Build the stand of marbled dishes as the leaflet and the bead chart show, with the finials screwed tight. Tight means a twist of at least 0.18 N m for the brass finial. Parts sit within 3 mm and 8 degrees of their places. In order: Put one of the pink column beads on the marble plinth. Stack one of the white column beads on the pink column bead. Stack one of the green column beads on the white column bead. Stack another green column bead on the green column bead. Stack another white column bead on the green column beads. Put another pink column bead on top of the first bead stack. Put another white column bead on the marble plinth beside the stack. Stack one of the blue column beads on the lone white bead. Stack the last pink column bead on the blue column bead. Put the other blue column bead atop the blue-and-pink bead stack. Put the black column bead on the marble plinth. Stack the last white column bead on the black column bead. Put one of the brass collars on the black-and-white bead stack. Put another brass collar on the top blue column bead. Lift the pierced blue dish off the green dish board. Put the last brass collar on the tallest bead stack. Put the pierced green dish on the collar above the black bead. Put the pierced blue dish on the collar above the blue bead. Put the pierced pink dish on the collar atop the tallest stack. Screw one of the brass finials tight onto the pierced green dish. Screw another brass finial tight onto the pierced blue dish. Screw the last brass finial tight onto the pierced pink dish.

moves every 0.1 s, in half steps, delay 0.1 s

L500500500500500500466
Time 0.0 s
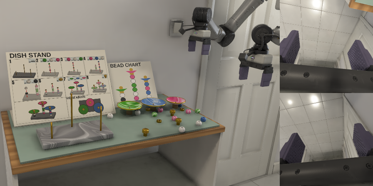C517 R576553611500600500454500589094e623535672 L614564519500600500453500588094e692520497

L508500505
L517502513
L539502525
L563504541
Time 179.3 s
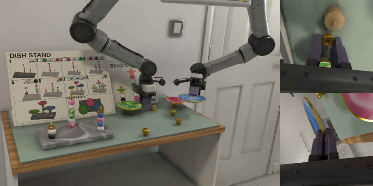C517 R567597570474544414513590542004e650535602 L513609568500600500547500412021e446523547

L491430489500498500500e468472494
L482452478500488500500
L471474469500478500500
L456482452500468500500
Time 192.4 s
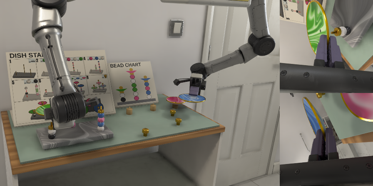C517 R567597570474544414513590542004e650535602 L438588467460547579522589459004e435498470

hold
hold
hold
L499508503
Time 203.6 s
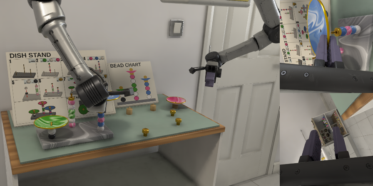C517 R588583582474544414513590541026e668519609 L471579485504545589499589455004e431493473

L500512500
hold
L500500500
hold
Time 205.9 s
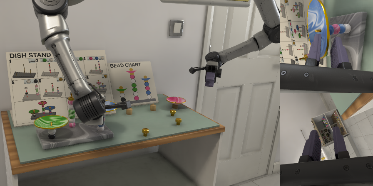C517 R588583582474544414513590541026e668519609 L471589485505543590500590457026e435502474

hold
L501500497
L501496487
L502486477
L507464477500498500500
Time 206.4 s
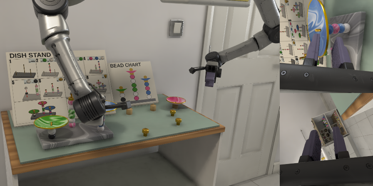C517 R588583582474544414513590542026e668519608 L471588483505543590500590457026e435502474

L515444486498496501500
L528424511498494501500
L542418537498492501500
L555440562500492500500
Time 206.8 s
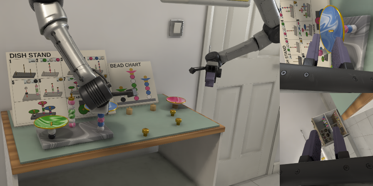C517 R588583582474544414513590541026e668519609 L475575483501544590501590456026e432494471

L567476576499492498500
L576508584499492498500e515548517
L578524583498492501500
L578530583498492501500
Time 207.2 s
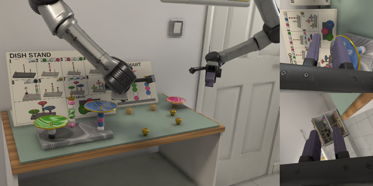C517 R588583582474544414513590541026e668519608 L489572499496545589504589455026e432494472

L579532580499492498500
L576532580499492498500
L576532580497492499500e550580530
L574534581497492499500e554580537
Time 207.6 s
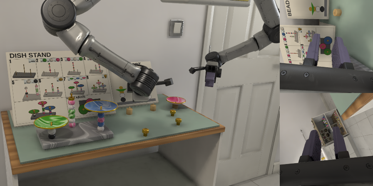C517 R588583582474544414513590541026e668519608 L505578516490546588507589455026e440510476

L573534582498492501500e559578538
L573534582498492501500
L576532580497492499500
L576532580497492499500
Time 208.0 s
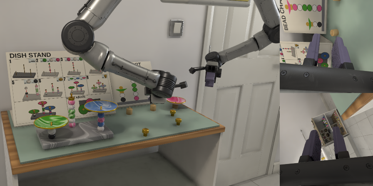C517 R588583582474544414513590541026e668519608 L521586533485547587509588454026e453527484

L575530578497492499500e576560547
L575528578497492499500e579554550
L576526580497492499500e583548549
L578528579497492499500e587542549
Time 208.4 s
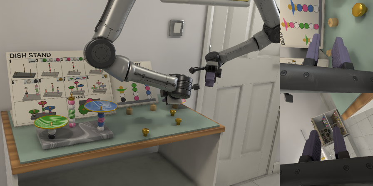C517 R588583582474544414513590542026e668519608 L536592549480548585512587453026e469539493

L577530577497492499500e588538551
L570534570497494499500
L559538557497494499500
L541536538
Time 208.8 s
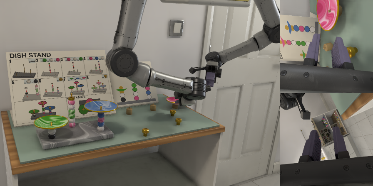C517 R588583582474544414513590542026e668519608 L551599565475550583515587453026e487547503

L523528521498498501500
L507516507
L501506502
hold
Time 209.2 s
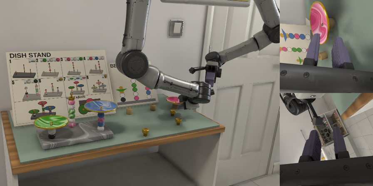C517 R588583582474544414513590542026e668519608 L556603569474550582515586452026e496549508

hold
hold
L500506507
L498510515
L495516527
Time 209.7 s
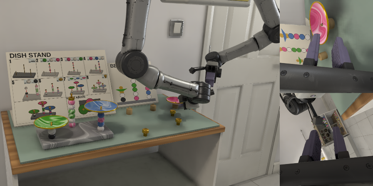C517 R588583582474544414513590541026e668519608 L556604569474550582515586452026e496549508

L491518531
L492516529
L494512520501500497500
L496508509
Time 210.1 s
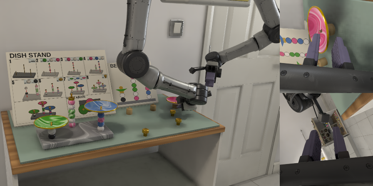C517 R588583582474544414513590542026e668519608 L554607575474550582515586452026e497550511

hold
hold
L502498499500500500474
hold
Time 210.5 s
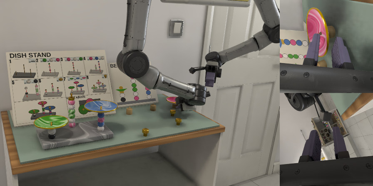C517 R588583582474544414513590541026e668519608 L554608576474550582516586452026e497550512

L500500500
hold
hold
hold
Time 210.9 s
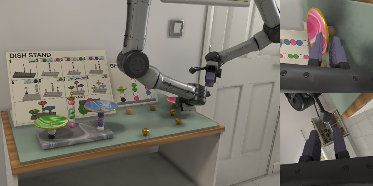C517 R588583582474544414513590542026e668519608 L554608576474550582516586452012e497550512

hold
hold
L500498500
L500488500
L496472498e485498498
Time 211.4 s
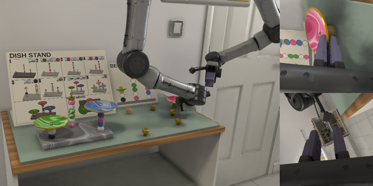C517 R588583582474544414513590541026e668519608 L554608576474550582516586452005e497550512

L483448487e464494487
L465428475e443490472
L442432456e424482458
L424446444e415476452
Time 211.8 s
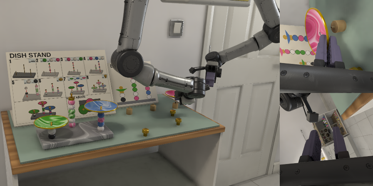C517 R588583582474544414513590542026e668519608 L550598574474551582516586452005e490548509

L413460432e410466448
L409470430e409460446
L407476431e412452447
L405480432e414446450
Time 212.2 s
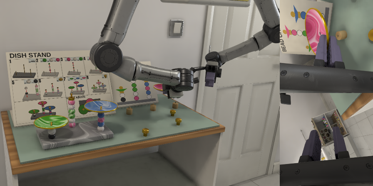C517 R588583582474544414513590541026e668519608 L534589561474551582516586452005e471542498

L406478429e418440452
L408478428e421434453
L408478428e425428455
L406478429e430424459
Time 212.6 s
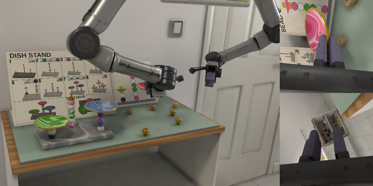C517 R588583582474544414513590542026e668519608 L514584546474551582516586452005e454529488

L407480431e434420463
L410480431e444420467
L410478431e448416469
L411476430
